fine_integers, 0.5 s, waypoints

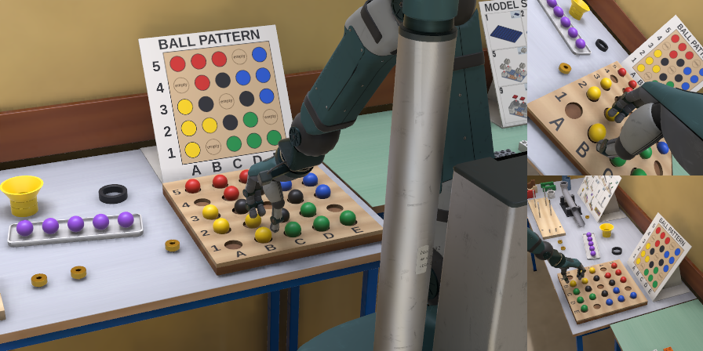R 511 51 828, 3 0 -100, 100 9 3, 41, tips 15 19 125, 24 75 125, 6 75 125. Base. Camera -686 645 1570, 80 -40 -44, -44 -90 1
51084,5085,82809,21065,22983,265,4083,1481,1878,12456,2388,7460,12536,636,7461,12535,0,0,0

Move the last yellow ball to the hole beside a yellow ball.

50825,5553,82327,21054,23065,284,3871,1479,2235,12457,2386,7214,12534,635,7214,12533,-13,0,4
